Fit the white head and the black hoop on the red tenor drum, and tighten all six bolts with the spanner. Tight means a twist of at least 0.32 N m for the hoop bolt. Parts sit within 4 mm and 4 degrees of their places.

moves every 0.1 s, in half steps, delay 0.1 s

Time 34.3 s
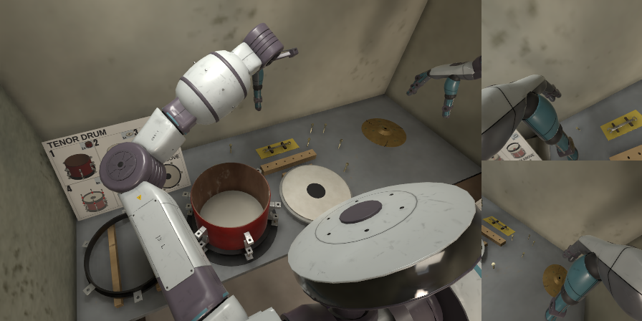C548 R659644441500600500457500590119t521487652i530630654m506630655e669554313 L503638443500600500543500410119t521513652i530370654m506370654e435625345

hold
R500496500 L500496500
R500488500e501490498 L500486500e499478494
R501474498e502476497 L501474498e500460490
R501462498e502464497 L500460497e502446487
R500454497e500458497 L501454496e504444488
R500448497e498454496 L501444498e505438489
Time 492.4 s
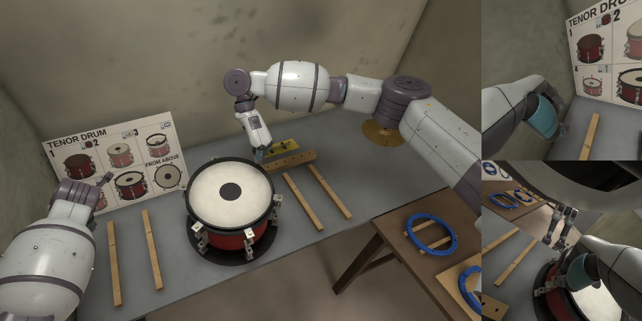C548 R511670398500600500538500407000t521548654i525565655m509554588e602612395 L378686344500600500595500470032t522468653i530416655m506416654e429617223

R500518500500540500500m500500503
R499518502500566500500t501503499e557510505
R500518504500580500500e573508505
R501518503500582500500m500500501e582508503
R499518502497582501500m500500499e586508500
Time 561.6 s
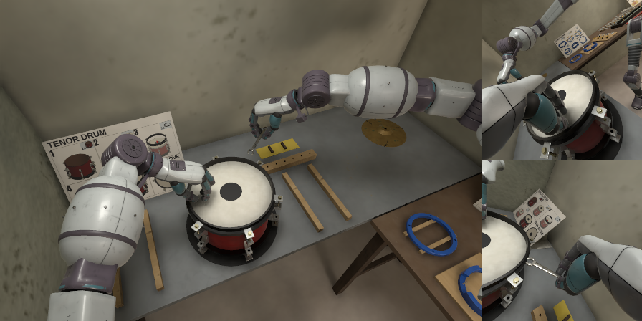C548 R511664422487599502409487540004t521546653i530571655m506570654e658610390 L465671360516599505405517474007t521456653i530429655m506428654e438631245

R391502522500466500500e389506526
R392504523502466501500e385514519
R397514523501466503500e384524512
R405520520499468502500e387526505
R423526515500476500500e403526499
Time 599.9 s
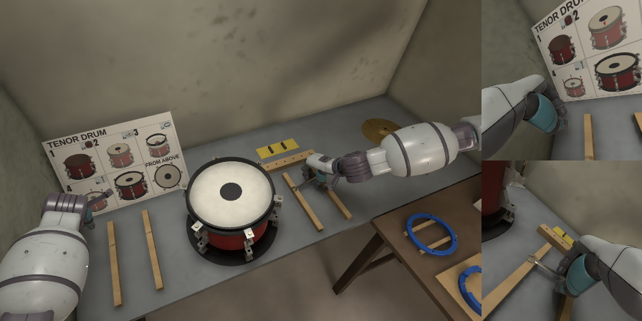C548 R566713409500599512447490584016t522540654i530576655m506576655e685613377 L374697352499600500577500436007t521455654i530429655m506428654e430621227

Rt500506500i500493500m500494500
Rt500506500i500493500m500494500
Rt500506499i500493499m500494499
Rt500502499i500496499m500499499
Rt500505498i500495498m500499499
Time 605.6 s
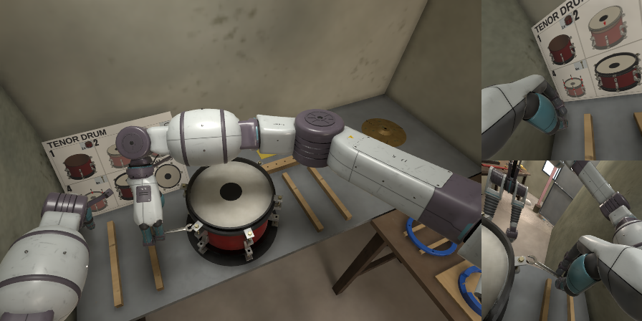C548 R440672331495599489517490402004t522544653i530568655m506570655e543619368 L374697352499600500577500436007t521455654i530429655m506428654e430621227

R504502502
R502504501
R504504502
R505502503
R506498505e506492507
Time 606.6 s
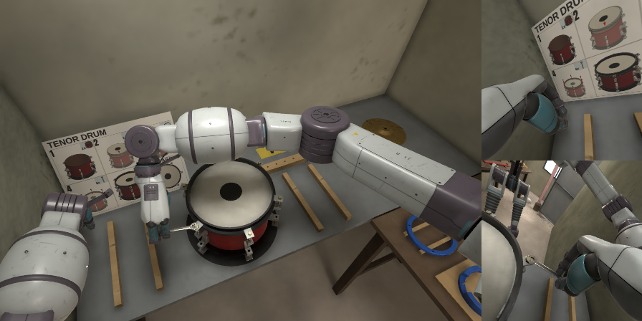C548 R443673333493599489517490402004t522544653i530568655m506570655e548619371 L374697352499600500577500436007t521455654i530429655m506428654e430621227

R505500503
R504502502
hold
hold
hold
R498500508500510500500
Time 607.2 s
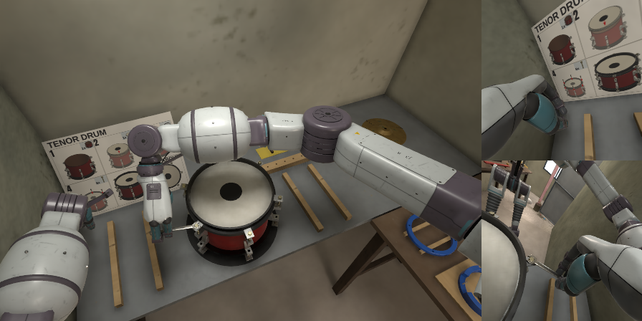C548 R445674334493599489517490402004t522544653i530568655m506570655e549619372 L374697352499600500577500436007t521455654i530429655m506428654e430621227

R497500516500522500500
R498500523498530499500
R501500522498530499500e534498522
R502500523499528502500
R502498523499526502500
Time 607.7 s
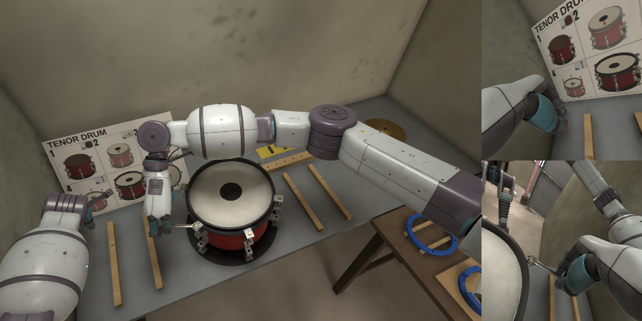C548 R444674337492599489501490401004t522544653i530569655m506570655e554620376 L374697352499600500577500436007t521455654i530429655m506428654e430621227

R504500524497528501500t501509498m500496498
R504500524497528501500
R506500525499528502500
R509500524500528500500e541494521
R509502524500528500500e543492522
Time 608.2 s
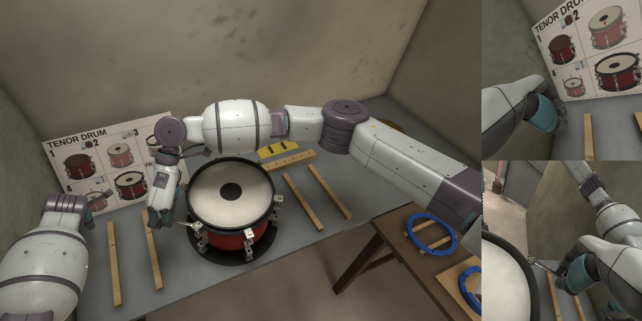C548 R445674343489599491475489404004t522545653i530570655m506571655e564620381 L374697352499600500577500436007t521455654i530429655m506428654e430621227

R511502525499526502500e541494521
R510502520499522502500
R508498517499516502500
hold
hold
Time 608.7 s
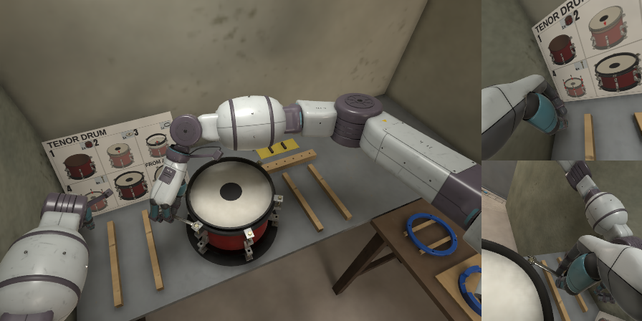C548 R446673346487599493455488411004t522546653i530570655m506572655e572619386 L374697352499600500577500436007t521455654i530429655m506428654e430621227

Rt502506498m500493496
hold
hold
R504502511500504500500
R505502513501506498500
hold
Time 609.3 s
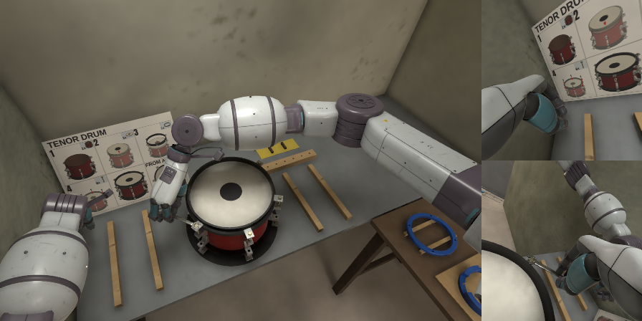C548 R446674347486599493454487412004t522547653i530571655m505573655e573619386 L374697352499600500577500436007t521455654i530429655m506428654e430621227

R504500511500502500500
R505502509
hold
Rt501505499m501492497
R501500503503494499500
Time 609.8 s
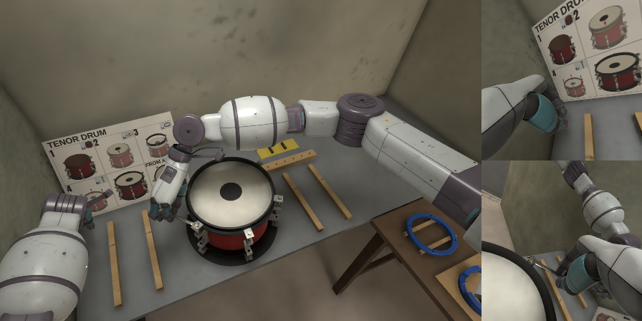C548 R446674347487599493453487413005t522547653i530571655m505573655e574619386 L374697352500600500577500436007t521455654i530429655m506428654e430621227

R499500497503486499500
R496500489503478499500m501491497
R493502486503476499500
R492500488501482498500m500494497
R492500494t501508497m500496498
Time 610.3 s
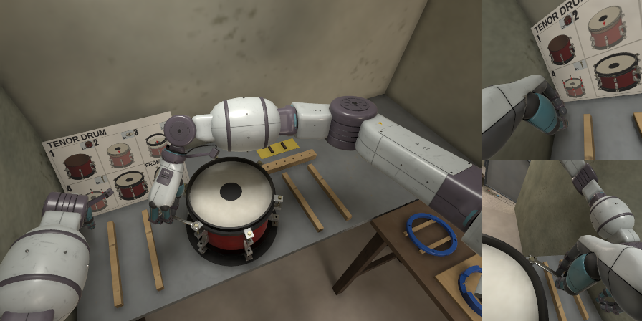C548 R445674345488599493466489407004t522544654i530569655m506569654e568620384 L374697352499600500577500436007t521455654i530429655m506428654e430621227

R488498497
R485496500
R481492502e485486493
R481490502e483484494
R487482500e491486496
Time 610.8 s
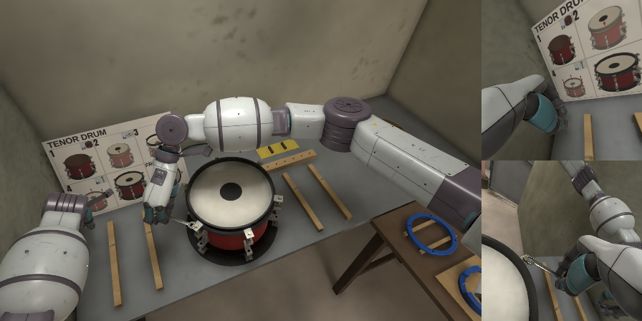C548 R442673345489599492468489406004t522544653i530568655m506569654e564619381 L374697352499600500577500436007t521455654i530429655m506428654e430621227

R496478498
R500480500502500501500
hold
hold
hold
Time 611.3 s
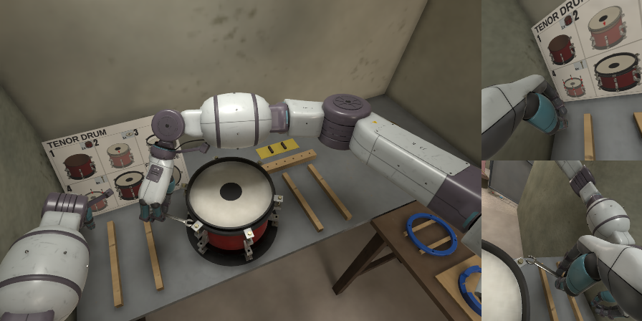C548 R441669344488599493468490406004t522544653i530568655m506569654e562617381 L374697352499600500577500436007t521455654i530429655m506428654e430621227

R511486494500490500500
R526476486501478498500
R543476474501464498500
R555488466501452498500
R561494464501446498500e493496497
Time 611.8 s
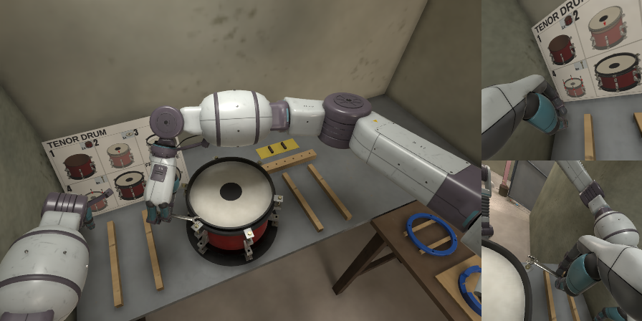C548 R447665341490599492486490401004t522544653i530568655m506569654e562616381 L374697352499600500577500436007t521455654i530429655m506428654e430621227

R561494464502446496500e491490496
R561494464502446496500e487492494
R562494462502446496500e485496493
R562496462502444496500e485496493
R562498462502444496500t500509498i500494498m500498499e485494493
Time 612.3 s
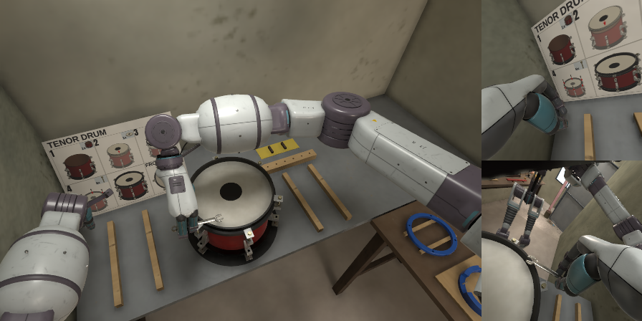C548 R463664331495599490533492406004t522544653i530568655m506569654e561615381 L374697352499600500577500436007t521455654i530429655m506428654e430621227

R562500462502444496500e488498492
R562500462502446496500e490496493
R562502461502446496500e489494495
R562502462503446497500e488476497
R560504462503444499500e488452497
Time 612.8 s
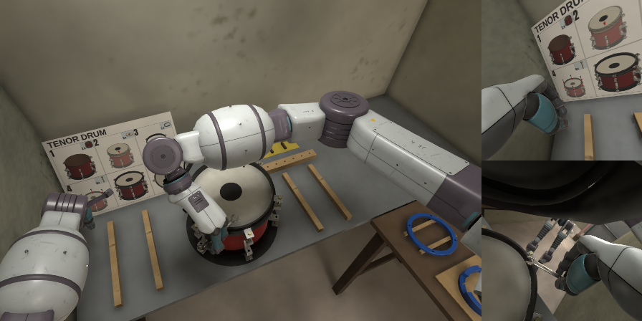C548 R480664322501600490574493433004t522544654i530568655m506570654e559614380 L374697352500600500577500436007t521455654i530429655m506428654e430621227

R559504463503444499500e486430496
R562510462501446498500e484424492
R563514463501446498500e483422490
R561510464503448499500e481418484
R558510465503450499500e477422478
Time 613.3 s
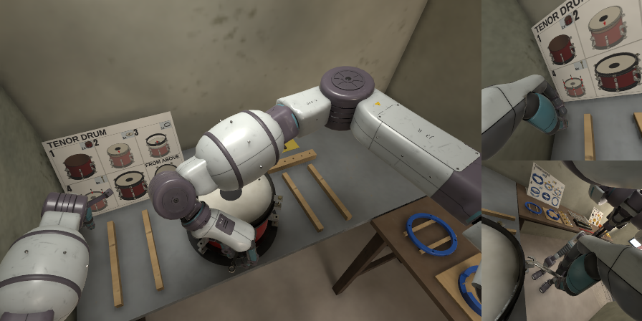C548 R496666313504600493597495475004t522544654i530568655m506570654e556597379 L374697352499600500577500436007t521455654i530429655m506428654e430621227

R547510471501458498500e482450483
R534514478501468498500e485484489
R521524488501482498500e489508495
R509526495500492500500e493512497
R503520497
